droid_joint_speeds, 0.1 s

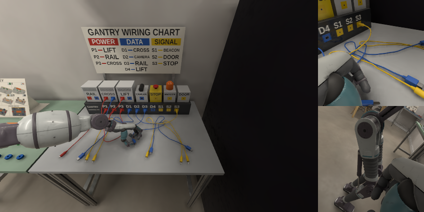R joints 77 138 -121 134 121 -48 -131, -24 -471 12, -4 0 -100, 2 100 0, 12, tips 24 36 133, 26 81 136, 8 54 93. L joints 101 59 -104 107 108 -30 -2, 621 145 12, -31 -36 -88, -77 64 1, 14, tips 24 -34 133, 26 -83 135, 8 -54 93. Torso joints 479. Base. Head 0 37. Camera 203 0 606, 80 0 -60, 0 -100 0

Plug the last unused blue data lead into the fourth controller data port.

[0.00, 0.00, 0.00, 0.00, 0.00, 0.00, 0.00, 0.90, 0.000, 0.000, 0.000, 0.000, 0.000, 0.000, 0.000, 0.000, 0.000, 0.06, 0.05, 0.08, 0.03, 0.04, -0.13, 0.02, 0.87, 0.000, 0.000, 0.000, 0.000, 0.000, 0.000, 0.000, 0.000, 0.000, 0.000, 0.000, 0.000, 0.00, 0.00, 0.00]
